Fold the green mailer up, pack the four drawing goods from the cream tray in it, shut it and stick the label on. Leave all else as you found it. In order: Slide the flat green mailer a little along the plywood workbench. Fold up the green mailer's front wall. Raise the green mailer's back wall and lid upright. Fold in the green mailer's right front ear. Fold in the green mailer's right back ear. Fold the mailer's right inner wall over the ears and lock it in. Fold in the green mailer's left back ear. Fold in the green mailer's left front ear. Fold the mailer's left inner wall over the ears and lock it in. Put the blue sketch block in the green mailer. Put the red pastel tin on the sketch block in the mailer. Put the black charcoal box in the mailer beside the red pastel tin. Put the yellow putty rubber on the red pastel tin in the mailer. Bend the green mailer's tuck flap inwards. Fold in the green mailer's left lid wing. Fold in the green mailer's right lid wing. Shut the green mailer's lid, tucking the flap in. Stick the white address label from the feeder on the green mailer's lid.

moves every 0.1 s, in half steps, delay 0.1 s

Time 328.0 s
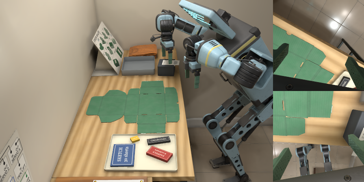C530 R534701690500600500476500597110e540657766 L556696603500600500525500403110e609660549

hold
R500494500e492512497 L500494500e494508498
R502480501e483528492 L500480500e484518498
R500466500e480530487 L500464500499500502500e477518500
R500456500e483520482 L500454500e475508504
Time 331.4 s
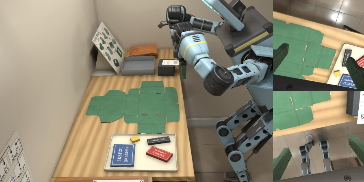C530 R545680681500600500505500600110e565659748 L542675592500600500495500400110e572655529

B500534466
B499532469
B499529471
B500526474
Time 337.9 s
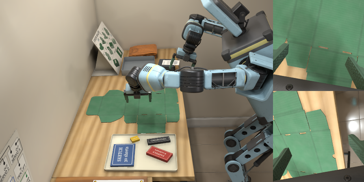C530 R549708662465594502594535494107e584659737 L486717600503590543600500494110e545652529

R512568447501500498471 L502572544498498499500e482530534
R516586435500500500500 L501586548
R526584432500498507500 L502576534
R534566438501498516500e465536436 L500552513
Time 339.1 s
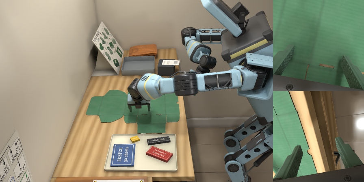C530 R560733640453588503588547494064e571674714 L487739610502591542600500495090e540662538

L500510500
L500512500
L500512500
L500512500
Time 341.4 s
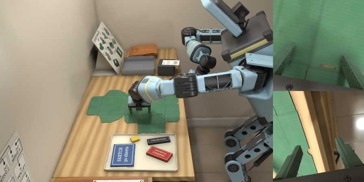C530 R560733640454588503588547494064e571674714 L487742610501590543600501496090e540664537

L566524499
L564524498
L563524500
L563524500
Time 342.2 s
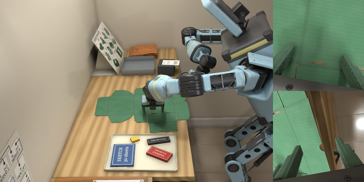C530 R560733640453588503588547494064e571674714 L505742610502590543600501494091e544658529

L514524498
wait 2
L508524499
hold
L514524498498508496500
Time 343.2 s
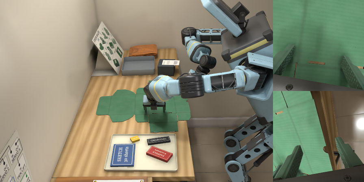C530 R560733640453588503588547494064e571674714 L508742609504590543599501488091e544658527

hold
hold
L512524497495504496500
hold
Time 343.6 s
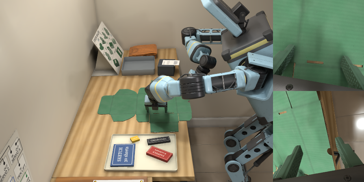C530 R560733640453588503588547494064e571674714 L510742609506590543599501485090e545659526

hold
R493518502502500514500 L511522498498504496465
R488538506503498530500
R481550506503498540500 L510524497
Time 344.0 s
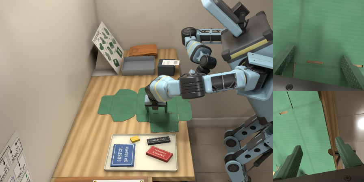C530 R559734641450586503586550495064e570675714 L510742609506590543599501484086e545658526

R472548507503498540500 L503526500
R466524505501498526500 L500530500498500499500
R465496504 L497532500500498500500
R472472504 L496534502
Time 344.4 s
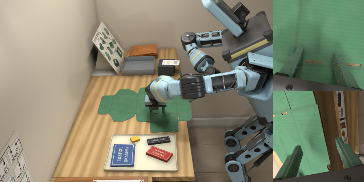C530 R554742642430571503571570497064e570681710 L511742609507590543599501483056e545659526

R480458503
R479452502
R473454500496498499500e504460518
R464460501490492493500 L497534500
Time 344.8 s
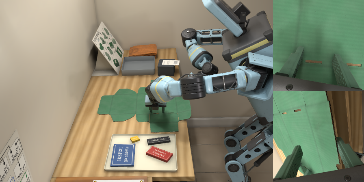C530 R551735642430571503571570497065e570675713 L510742609506590543599501485056e545659526

R460468503486490485500
R456478505484490471500
R455488504481488458500
R453494502479490452500
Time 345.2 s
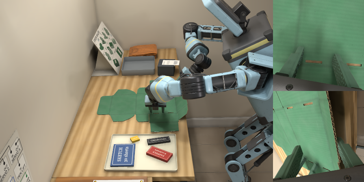C530 R544728643439579493579561496064e574668722 L510742609506590544599501486055e545659526

R453500502479492452500
R450504503482494457500
R450510503486498462500
R450516503492500467500
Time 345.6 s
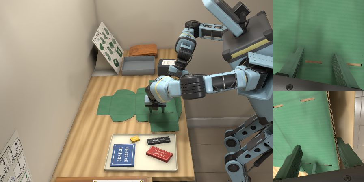C530 R536727643470593478595530496064e577668727 L510742609506590544599501486055e545659526

R450522503496500472500
R455530504496500475500
R459534504498500479500
R470528503500500487500
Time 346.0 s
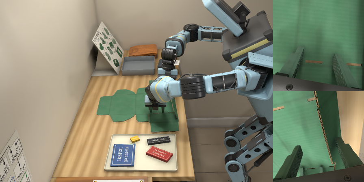C530 R527731643492596474600507495064e574672721 L510742609506590544599501486055e545659526

R483518502499500494500
R499504502500500503500
R510496500501500508500
R528488499500500510500
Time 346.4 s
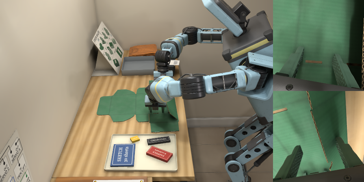C530 R524733643497597474600501495064e572674718 L510742609506590544599501486055e545659526

R544484498500500507500e512478527
R552490497500500497500
R554500495498500489500
R544518495498500489500
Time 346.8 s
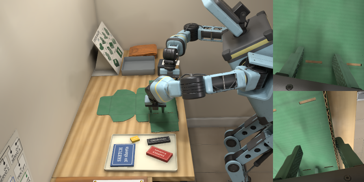C530 R533730643494596474600505495064e575670724 L510742609506590544599501486055e545659526

R530534497
R518536499
R510530500
R503516500
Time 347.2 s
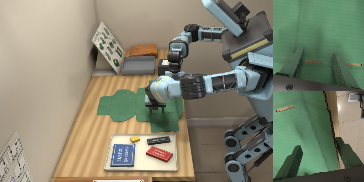C530 R541735642498597474600501495064e576673726 L510742609506590544599501486055e545659526

R498506499501500498500
hold
hold
hold
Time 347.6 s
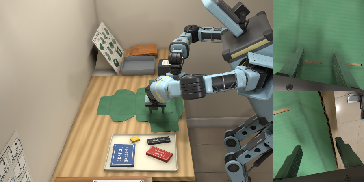C530 R542737642498597474600500495064e576674726 L510742609506590544599501486055e545659526

hold
R494504501
R492506501
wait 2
R496502499500500500460
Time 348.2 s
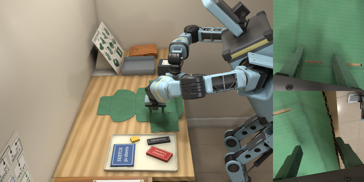C530 R541737642498597474600500495064e576674725 L510742609506590544599501486055e545659526

R496502499500500500460
R497502500500500500460
R496502502498500499460
R494502501498500499470
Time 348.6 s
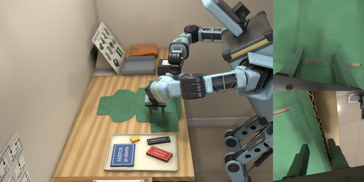C530 R542737642498597474600501495030e576674725 L510742609506590544599501486055e545659526

hold
hold
hold
hold
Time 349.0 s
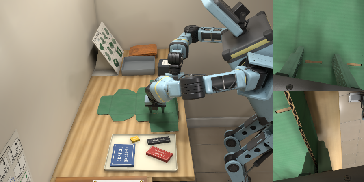C530 R541737642497596474600501496003e576674725 L510742609506590544599501484055e545659526

hold
L501518496
L499500494
L500470493498500499500
R503504502501502498500 L498442489502496494500
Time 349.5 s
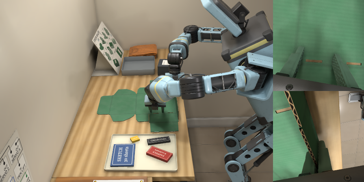C530 R541737642498596473600501496003e576674726 L510741609507590543599500484055e545659526

R506504499 L488436476506486479500
R508504496 L477448460507474460500
R508504493 L470458450510466450500
R507502490501500498500 L468458449511464446500e504514488
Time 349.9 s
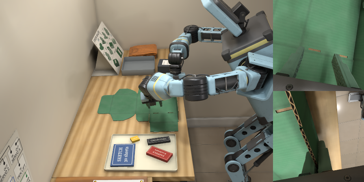C530 R542737642498596474600501495003e576674726 L507728602518585549598480498055e547657521

R510502490501502498500 L470458447512462444500e498514496
R509502492 L467458448512462444500
R508502493 L466458449511464446500
R508500493 L466460455511466448500
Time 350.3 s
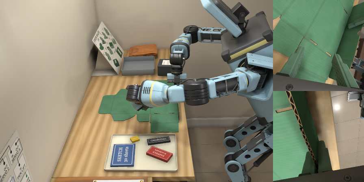C530 R543737640498596474600501493003e576674725 L500719591534569564579442521055e548661520

R510494497496500499500 L469478472508470456500
R509488502490500500500 L472492491508476463500
R510482503484500501500 L475500506506480469500
R511482506483500500500e520498530 L476506509504480471500
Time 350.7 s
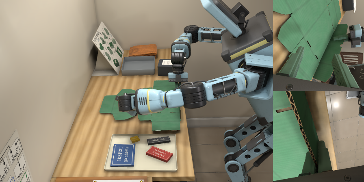C530 R545735640498595470600500494003e577675726 L494714586538552576551419530055e546666523

R512482504483500500500e522500531 L476508509506480472500
R510482503482500501500 L475508506506480472500
R512482504483500500500 L474506508506480472500
R512482507484500501500 L474504511506480472500
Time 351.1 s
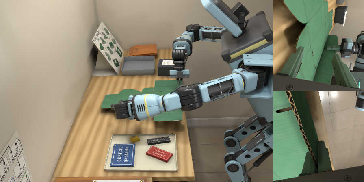C530 R548731641497591458600500494003e581675733 L488716587536541584528409532055e543672529

R512482507484500501500 L476506509504482471500
R510484507484502501500 L476508512505482474500
R506490505487502500500 L490512533504486481500
R504494501491500498500 L508518553503492490500
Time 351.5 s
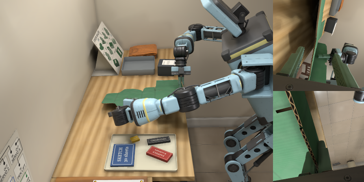C530 R550727642496586450600501494003e586676739 L483717590531530590505405530055e541679535

L520522567
L526524572e500494497
L524520565500500500500
L518516553
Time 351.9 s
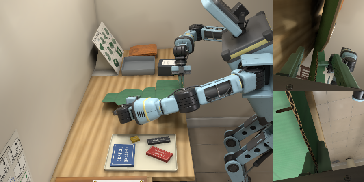C530 R550727642497585448600500494003e587677740 L488722605530529591502404529055e541679535

L512512537
L508508523
L504504511
hold
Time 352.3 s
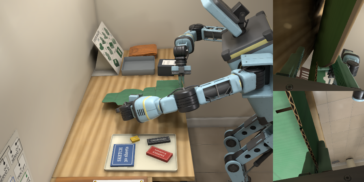C530 R550727642497585448600500494003e587677740 L490724612530528591502404529055e541680536

hold
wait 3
R503500500
R506500499
hold
